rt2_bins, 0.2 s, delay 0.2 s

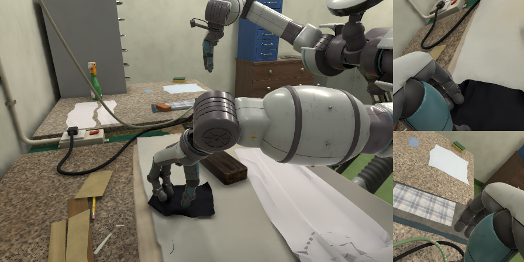R 646 -307 233, -1 1 -100, -23 -97 -1, 52, tips 22 21 153, 30 94 154, 6 94 154. L 955 326 28, 3 0 -100, -59 81 -2, 37, tips 22 -29 153, 30 -87 154, 6 -87 154. Camera 1053 833 402, -27 -89 -37, -96 29 -2

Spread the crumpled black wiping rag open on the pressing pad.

0 128 128 128 128 128 128 142 128 128 128 128 128 128 128 128 128 128 128 128 128 128 128 175 128 128 128 128 128 128 128 128 128
